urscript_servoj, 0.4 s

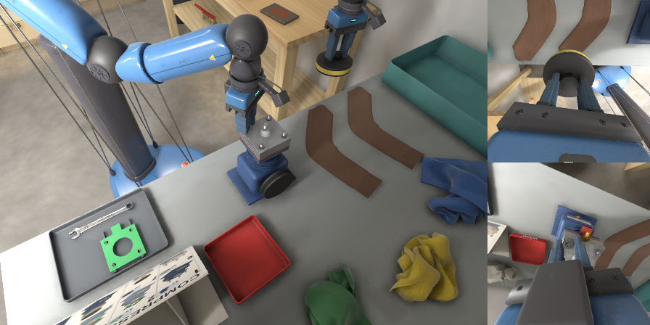R joints -18 34 80 0 -114 -164, 592 -51 1083, 0 0 -100, -3 100 0, 23. L joints 8 49 56 0 -105 135, 688 298 1107, 0 0 -100, -60 -80 0, 36. Torso joints 829. Base. Camera 827 -452 1589, -29 49 -82, 86 51 0
servoj([-0.3100, 0.5926, 1.3922, 0.0026, -1.9874, -2.8598]) # right
rq_move(192) # right
servoj([0.1363, 0.8537, 0.9850, 0.0034, -1.8384, 2.3572]) # left
rq_move(157) # left
set_torso([0.829])
set_base([0.000, 0.000, 0.0000])

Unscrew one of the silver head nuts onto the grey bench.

servoj([-0.3081, 0.5915, 1.3956, 0.0038, -1.9875, -2.1062]) # right
servoj([0.1362, 0.8523, 0.9893, 0.0034, -1.8410, 2.3572]) # left
rq_move(255) # left
set_base([0.000, 0.000, -0.0002])
